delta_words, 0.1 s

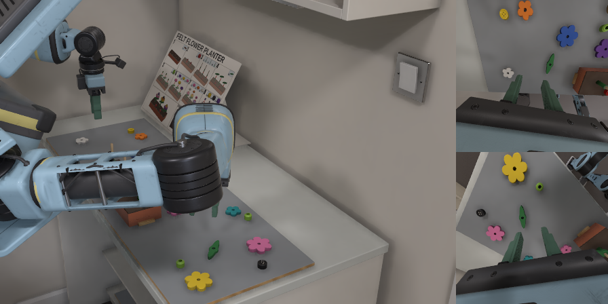R -43 678 1099, 0 100 0, -99 0 12, 38. L -371 651 1584, 0 100 0, 35 0 -94, 40. Base. Camera 784, 1 44 90, 100 -1 0

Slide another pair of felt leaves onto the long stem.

R right 15 down 19 near 13 cw 7 L right 0 B500500500
